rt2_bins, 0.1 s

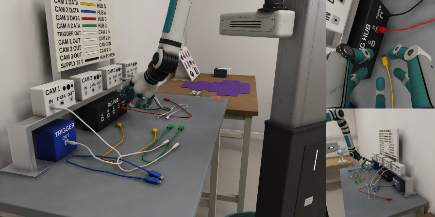R 275 529 123, 74 18 -65, -67 7 -74, 52, tips 0 -34 146, 32 -10 147, 20 28 147, -20 27 147, -32 -10 147. Base. Camera -718 922 401, 85 -45 -29, -47 -88 0

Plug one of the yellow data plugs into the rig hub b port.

0 135 135 117 130 125 117 171 128 128 128 128 128 128 128 128 128 128 128 128 128 128 128 128 128 128
